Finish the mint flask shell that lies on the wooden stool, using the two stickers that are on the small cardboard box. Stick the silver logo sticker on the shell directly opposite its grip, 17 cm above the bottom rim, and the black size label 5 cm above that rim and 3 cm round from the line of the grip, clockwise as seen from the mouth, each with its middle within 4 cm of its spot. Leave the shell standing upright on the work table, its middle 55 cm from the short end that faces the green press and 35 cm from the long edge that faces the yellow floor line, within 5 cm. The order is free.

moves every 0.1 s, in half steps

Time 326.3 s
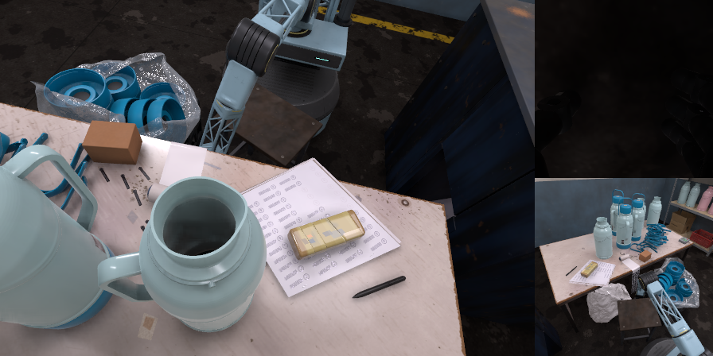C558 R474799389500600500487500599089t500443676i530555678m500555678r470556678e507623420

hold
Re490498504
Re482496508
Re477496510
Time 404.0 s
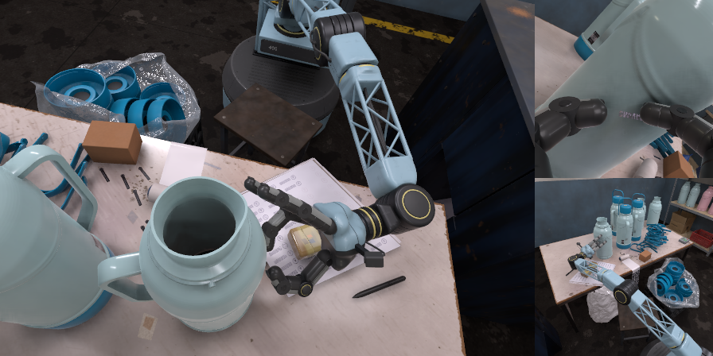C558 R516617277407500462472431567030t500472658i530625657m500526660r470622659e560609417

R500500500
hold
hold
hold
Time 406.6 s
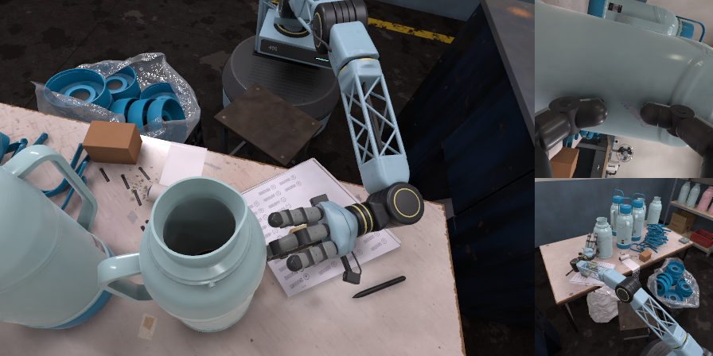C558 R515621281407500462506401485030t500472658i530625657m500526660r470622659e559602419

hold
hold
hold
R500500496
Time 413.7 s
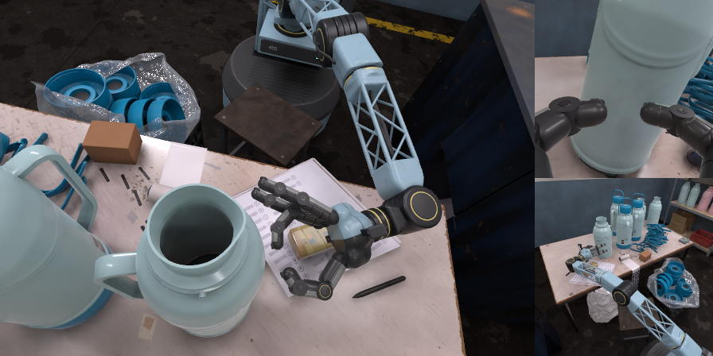C558 R522620278407500462463479590030t500472658i530625657m500526660r470622659e562609417

R497498501468502487500
R498500499476502490500
R500500500483500493500
R500500500491500496500
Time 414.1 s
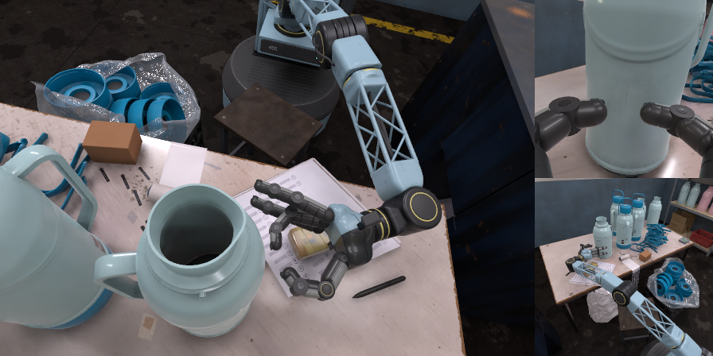C558 R522620278407501463463498593030t500472658i530625657m500526660r470622659e562610417

hold
hold
hold
R490502498
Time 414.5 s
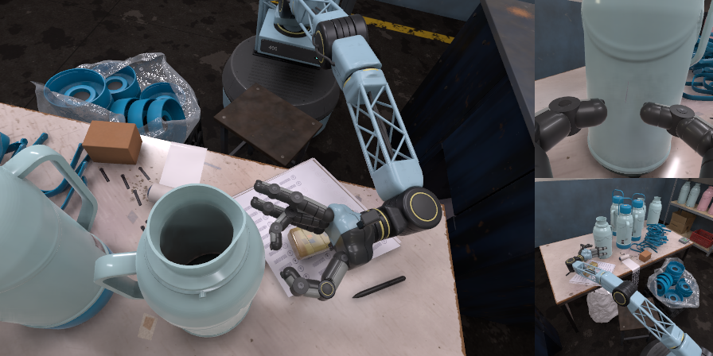C558 R522620278407501463463500593030t500472658i530625657m500526660r470622659e562610417

R482504497
R476504495
R478502496
R478500496
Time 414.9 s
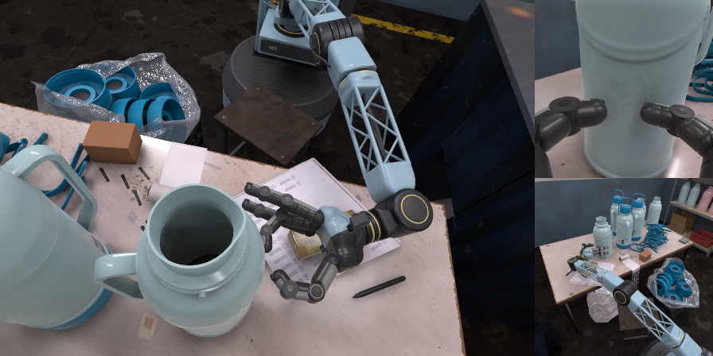C558 R517621277407501463463500593030t500472658i530625657m500526660r470622659e560611416

R482498497
R488498497
R492500499
hold
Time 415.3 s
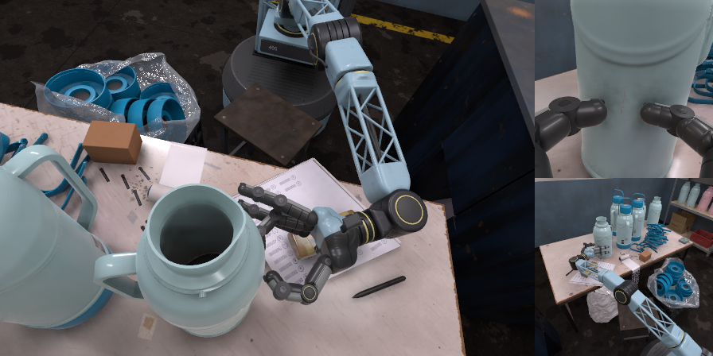C558 R515621277407501463463500593030t500472658i530625657m500526660r470622659e559612416

R498500499
hold
hold
R501498498t500502500m500498500r500503497
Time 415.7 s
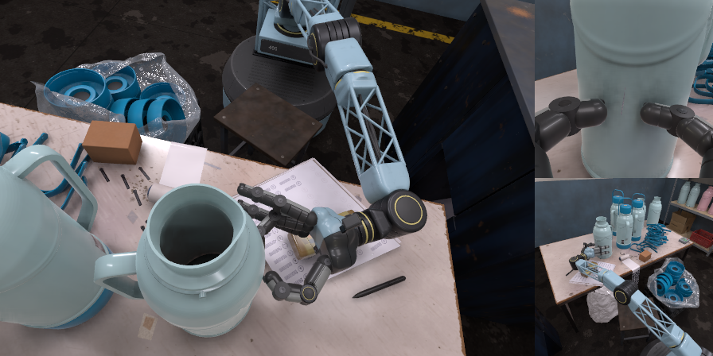C558 R514621276407501463463500593030t500472658i530625657m500526660r470622659e559612416

R500498496t500505500m500495500
hold
Rt500504500m500495500r500503497
Rt500503500m500495500
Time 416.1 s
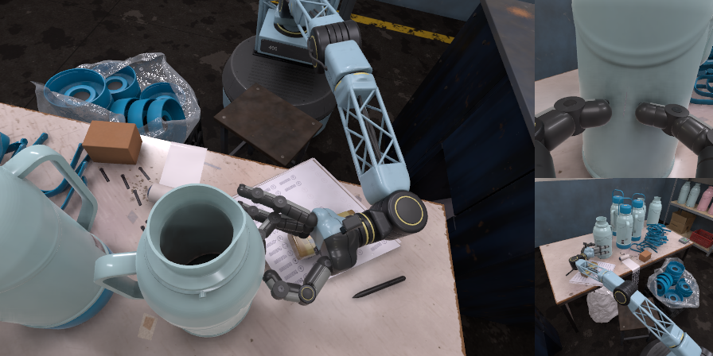C558 R514620276407501463463500593021t500476658i530625657m500521660r470621660e559613415

Rt500503500m500495500
Rt500503500m500495500
Rt500504500m500495500
Rt500504500m500495500
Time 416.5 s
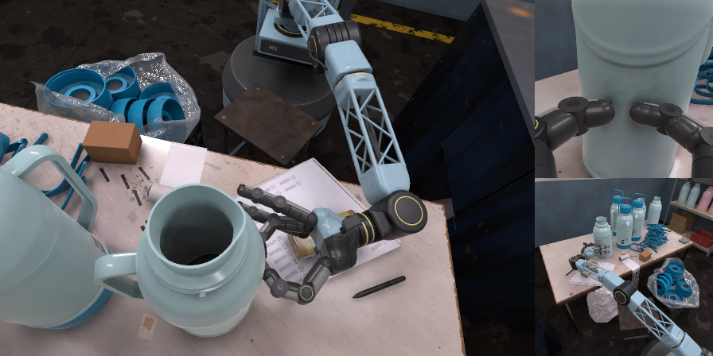C558 R514620276407501463463500593013t500479658i530625657m500516660r470621660e559613415

Rt500504500m500495500
Rt500504499m500495500
Rt500505499m500495500
Rm500495500
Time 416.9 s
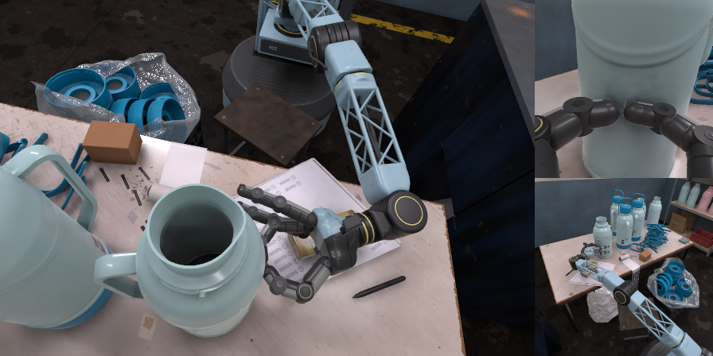C558 R514620276407501463463500593002t500484658i530625657m500509660r470621660e559613415

Rt500504500
Rt500504500
Rt500500499m500498498
Rt500501498i500494505m500496497r500500499
Ri500493506m500495497r500497502
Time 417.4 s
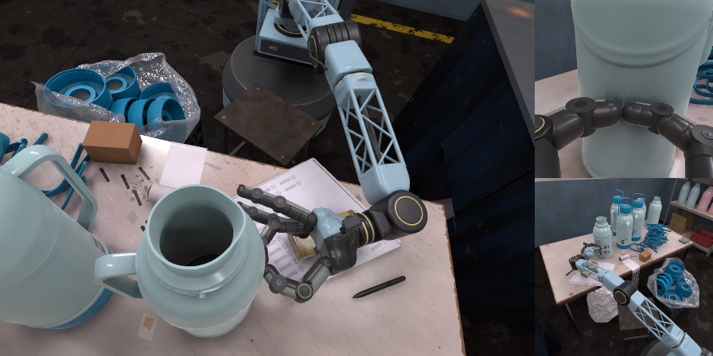C558 R514620276407501463463500593000t500486658i530624657m500508660r470620661e559613415

Rt500502499i500493506r500496503
Ri500492506r500498502
R502498501i500492506
R504498501i500492506r500502499
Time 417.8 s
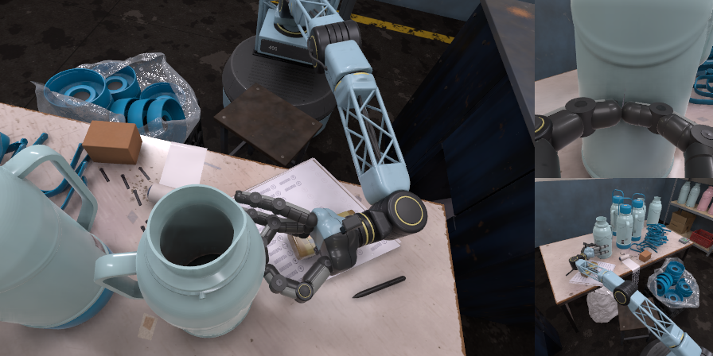C558 R515620276407501463463500593000t500486658i530613666m500507660r470614666e559613415

R506498500i500492505
R506500500i500495503
R506500502
R506498502i500498501r500501499
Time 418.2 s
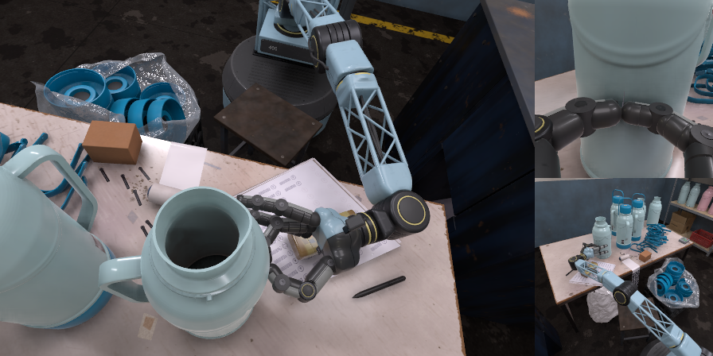C558 R516620276407500463463500593000t500486658i530607670m500507660r470612667e560613415

hold
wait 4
Rt500504498m500493497
Rt500507496i500498501m500490494r500502498
R500502500i500494503m500489494r500501499
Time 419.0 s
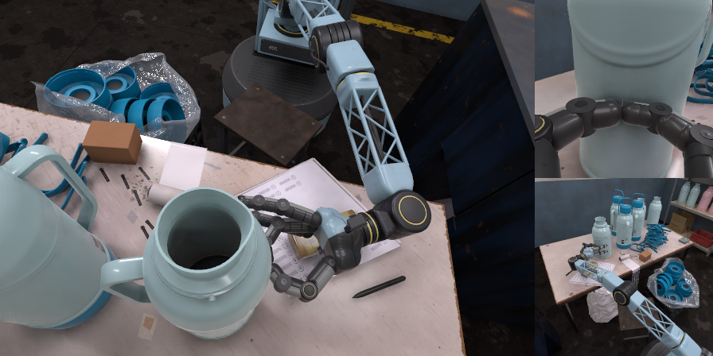C558 R516620276407500463463500593000t500486658i530605671m500507660r470610669e560613415

Rt500507496i500492504r500499500
R500504500i500493504
Ri500495503
R500506500i500496502r500504497
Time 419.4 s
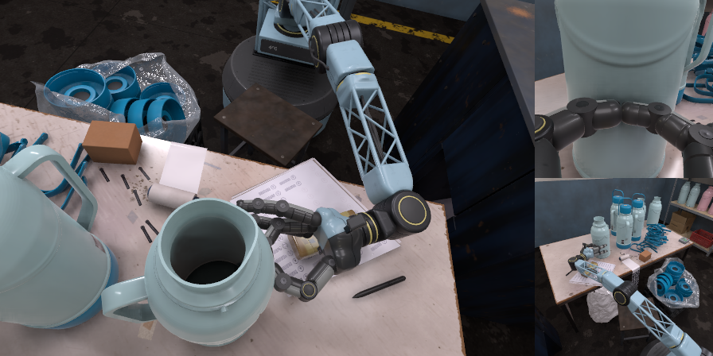C558 R516621276407500463463500593000t500487657i530597675m500506659r470603673e560613415

hold
hold
R500506500
hold
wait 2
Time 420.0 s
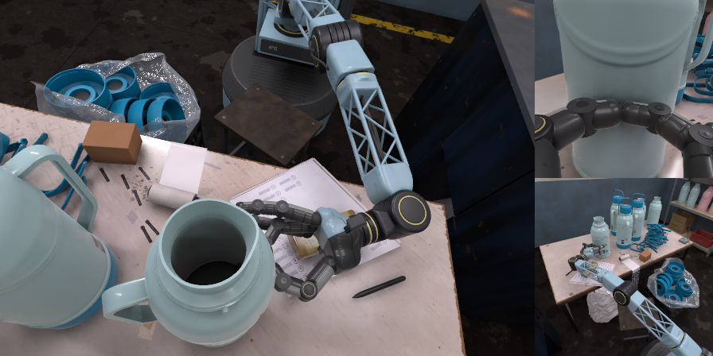C558 R516621276407501463463500593000t500487657i530595676m500505659r470602674e560613415

hold
hold
hold
hold
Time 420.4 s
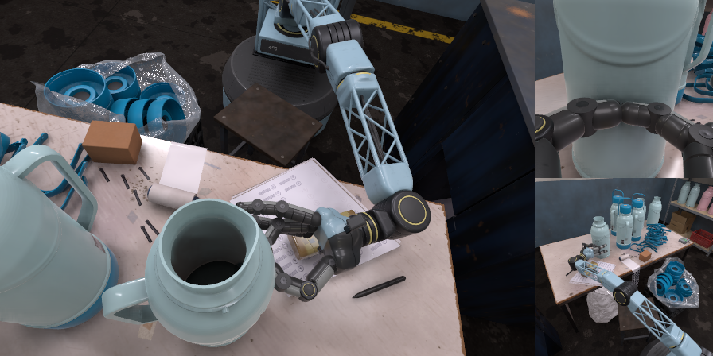C558 R516621276407501463463500593000t500487657i530595676m500505659r470602674e560613415

hold
hold
hold
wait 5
R500508500t500509495i500501500m500485491
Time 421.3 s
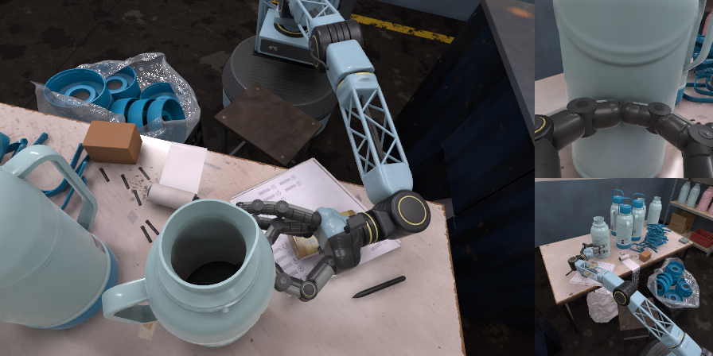C558 R516621276407501463463500593000t500487657i530595676m500505659r470602674e560613415

R500510500t500511494m500483489
Rm500482489r500506496
Rt500511494i500499500
hold
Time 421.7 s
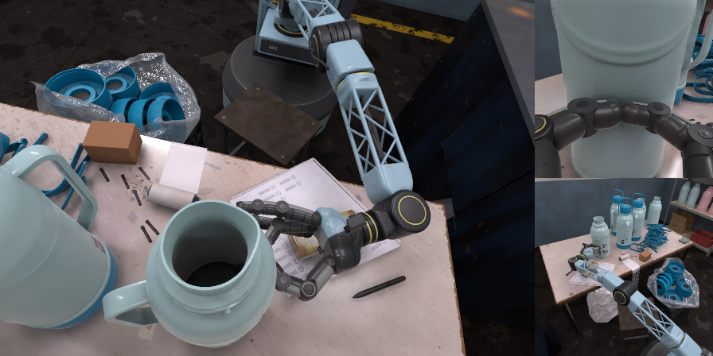C558 R516621277407500463463500593000t500487657i530595676m500505660r470603673e560613415

Rm500482488
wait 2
R501510498
R501512498
hold
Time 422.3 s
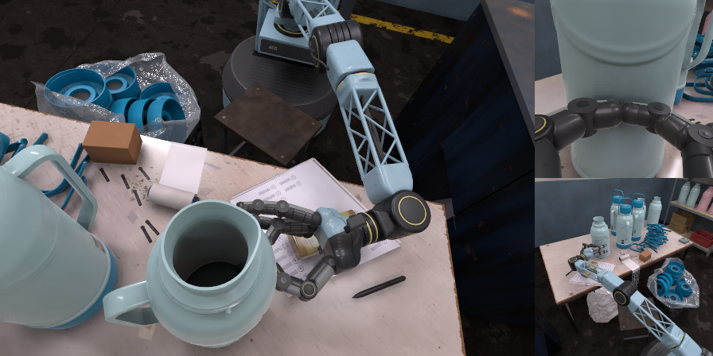C558 R516621277407500463463501593000t500487657i530595676m500505660r470603673e560613415

hold
R499512497
hold
hold
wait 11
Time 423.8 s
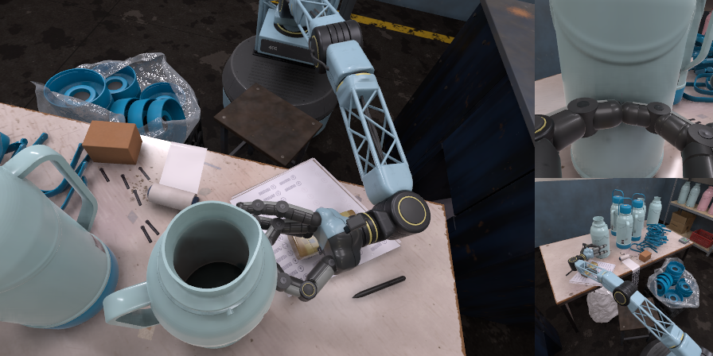C558 R516621276407501463463501593000t500488657i530595676m500505660r470603673e560613415

hold
hold
hold
hold
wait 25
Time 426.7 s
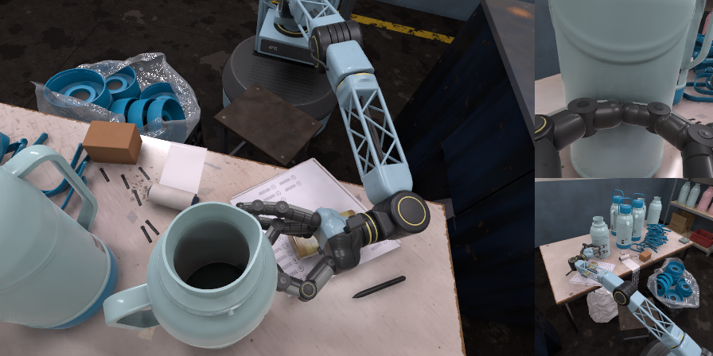C558 R516621276407501463463500593000t500488657i530595676m500505660r470603673e560613415

hold
R500508500
R500504500
R501500498
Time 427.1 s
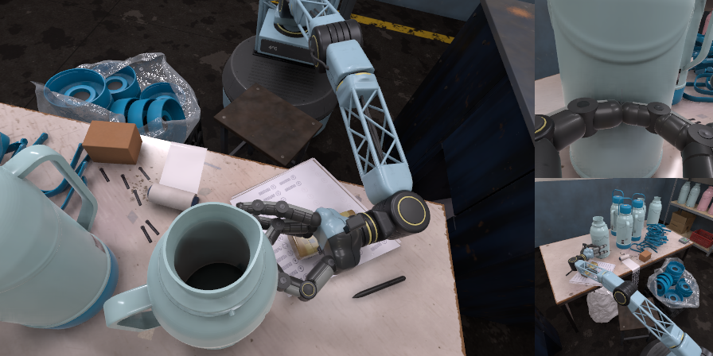C558 R516621277407501463463500593000t500488657i530595676m500505660r470603673e560613415

R501498498
hold
hold
hold
R499500502
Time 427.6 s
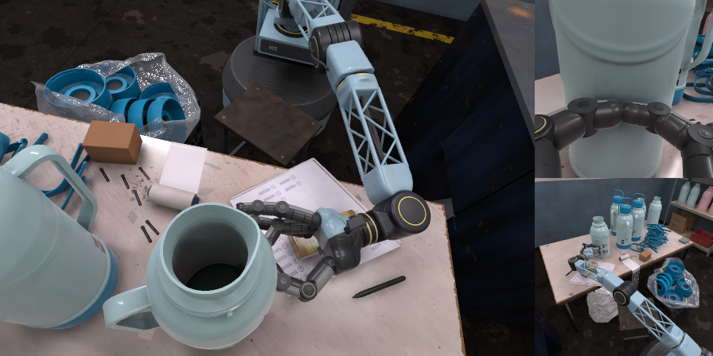C558 R516621276407501463463500593000t500488657i530595676m500505660r470603673e560613415

R497500503500498500500
R496500505500496500500
R495500507500496500500
R494500509500496500500
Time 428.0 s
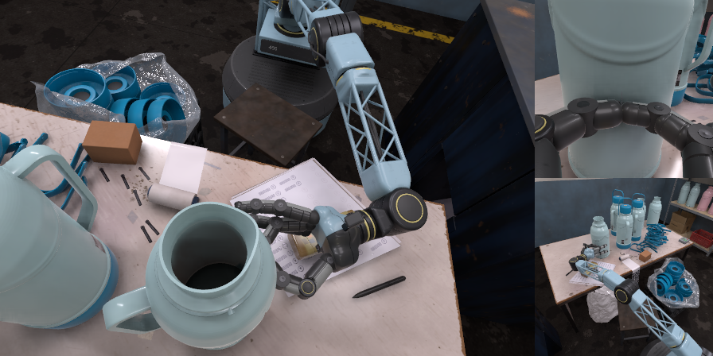C558 R516621277408500461461500592000t500488657i530595676m500505660r470603673e558608417

R492500510500494500500
R489500513500492500500
R488500515500492500500
R490500515500492500500
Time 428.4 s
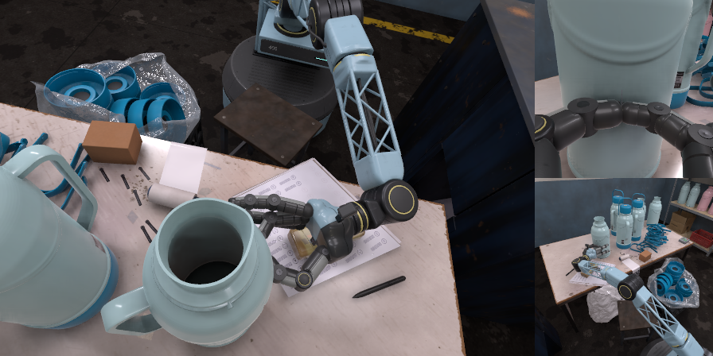C558 R514621279410500457457500590000t500488657i530595676m500505660r470603673e555598421

R490500515501492498500
R488500515501492498500
R488500515501492498500
R490500515500494500500
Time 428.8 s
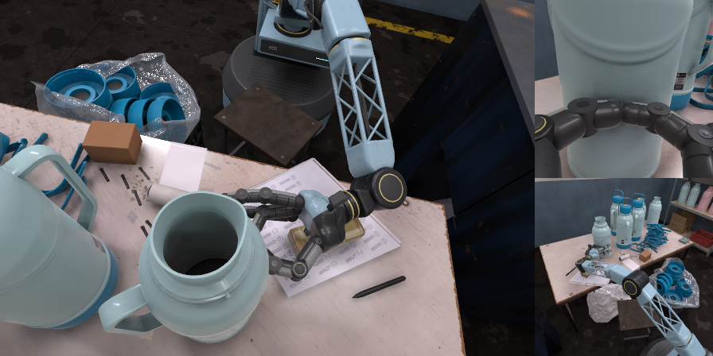C558 R512621282413500451451500587000t500488657i530595676m500505660r470603673e551588425

R490500513500494500500
R491500512500494500500e495472517
R489500513501494498500
R492500510501494498500
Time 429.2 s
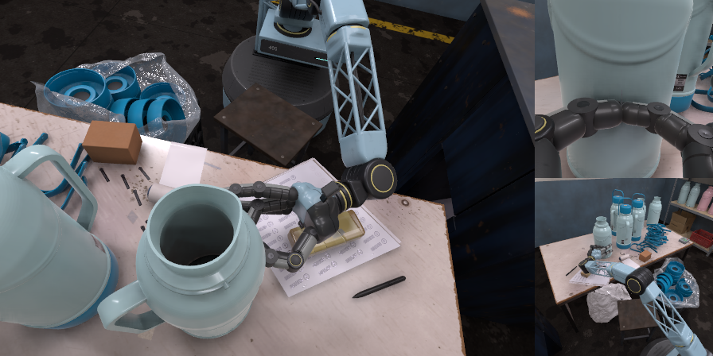C558 R510621285415500448448500585000t500488657i530595676m500505660r470603673e549582429

R493500508500496500500
R496500505
R495500502500498500500
hold
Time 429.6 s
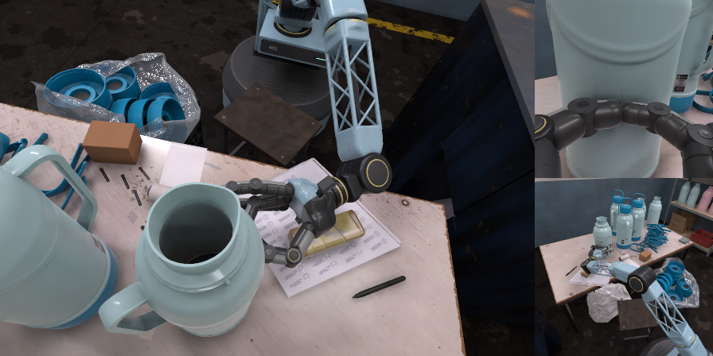C558 R509621286417500445445500583000t500488657i530595676m500505660r470603673e548579431

R497500501
hold
hold
hold
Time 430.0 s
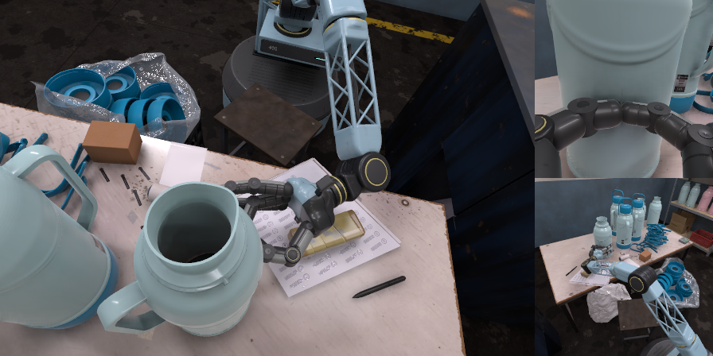C558 R509621286417500444444500583000t500488657i530595676m500505660r470603673e548579431

hold
R500500500t500506497m500490494r500502499
Rt500500499m500499500r500501500
Rt500499500m500501500
Rt500499500
